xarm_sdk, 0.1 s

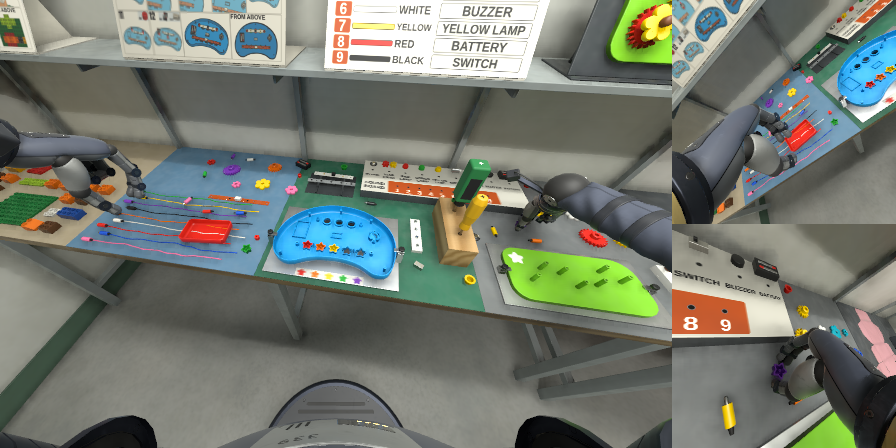R 583 -554 20, 0 0 -100, 66 -75 0, 29, tips 15 25 125, 24 69 126, 6 69 126, -10 40 66, -21 39 60. L 418 360 269, 0 0 -100, -97 24 0, 25, tips 16 -26 125, 24 -67 125, 7 -67 126, -10 -40 66, -21 -39 60. Base. Head 0 49. Camera 129 0 535, 66 0 -75, 0 -100 0
right.set_servo_cartesian([583.2, -554.0, 19.6, 179.9, 0.0, 41.2])
right.set_gripper_position(256)
right.move_thumb(14.9, 24.8, 124.6)
right.move_index(23.9, 68.9, 126.1)
right.move_middle(6.4, 68.6, 125.7)
right.move_ring(-9.7, 39.8, 66.4)
right.move_little(-21.2, 39.2, 59.6)
left.set_servo_cartesian([418.3, 359.6, 269.2, -179.9, 0.1, -104.0])
left.set_gripper_position(225)
left.move_thumb(15.6, -26.2, 124.8)
left.move_index(23.7, -66.6, 125.4)
left.move_middle(6.6, -66.8, 125.6)
left.move_ring(-9.7, -39.9, 65.7)
left.move_little(-21.3, -39.1, 59.7)
base.move(0.0, 0.0, 0.0)
head.move(0.0, 48.8)

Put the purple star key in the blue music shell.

right.set_servo_cartesian([583.2, -553.9, 19.9, 179.9, -0.1, 41.2])
right.set_gripper_position(239)
right.move_thumb(14.9, 27.9, 124.6)
right.move_index(23.8, 64.9, 126.1)
right.move_middle(6.4, 65.7, 125.7)
right.move_ring(-9.8, 39.8, 66.4)
right.move_little(-20.6, 39.2, 58.8)
left.set_servo_cartesian([418.1, 359.5, 269.3, -179.9, 0.1, -104.0])
left.set_gripper_position(227)
left.move_thumb(15.7, -25.5, 124.8)
left.move_index(23.7, -66.6, 125.3)
left.move_middle(6.6, -66.3, 125.6)
left.move_ring(-9.7, -39.8, 65.7)
left.move_little(-21.3, -38.9, 59.3)
head.move(0.1, 48.6)
